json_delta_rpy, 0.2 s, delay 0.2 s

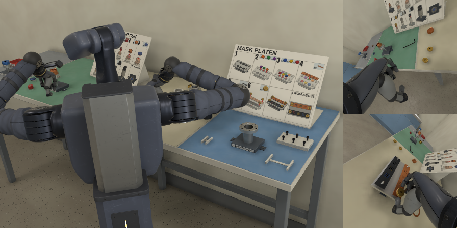R 509 -181 54, 0 0 -100, 70 71 0, 21, tips 17 22 106, 17 72 108, 6 43 74, -10 39 64, -21 38 57. L 600 271 121, 0 0 -100, -99 17 0, 26, tips 16 -18 107, 16 -76 108, 6 -43 74, -10 -40 66, -21 -39 59. Base. Camera -1040 -32 785, 88 -13 -45, -17 -98 -5

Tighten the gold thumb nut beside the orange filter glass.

{"right": {"position": {"x": -11.6, "y": 9.9, "z": -0.1}, "grip": 0.19, "thumb": {"thumb_x": 0.0, "thumb_y": 1.1, "thumb_z": 0.0}, "index": {"index_x": 0.0, "index_y": -1.2, "index_z": 0.0}}}
